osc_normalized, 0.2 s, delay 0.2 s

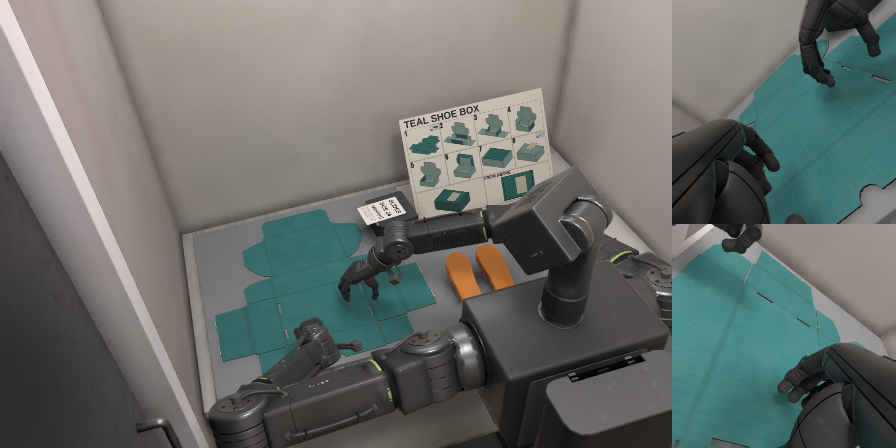R 506 218 51, 0 0 -100, 34 94 -1, 52, tips 13 7 105, 17 72 106, 3 72 106, -10 72 102, -23 74 92. L 382 353 68, 17 -1 -98, -98 -1 -17, 25, tips 13 -13 90, 13 -66 91, 5 -36 63, -8 -34 55, -18 -33 50. Base. Camera -482 440 1203, 73 -13 -67, -26 -96 -9

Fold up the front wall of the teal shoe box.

[0.000, 0.000, 0.000, 0.000, 0.000, 0.000, -0.31, 0.000, 0.000, 0.000, 0.000, 0.000, 0.000, 0.000, 0.000, 0.000, 0.000, 0.000, 0.000, 0.000, 0.000, 0.000, 0.000, 0.000, 0.000, 0.000, 0.000, 0.000, 0.36, 0.000, 0.000, 0.000, 0.000, 0.000, 0.000, 0.000, 0.000, 0.000, 0.000, 0.000, 0.000, 0.000, 0.000, 0.000, 0.000, 0.000, 0.000]
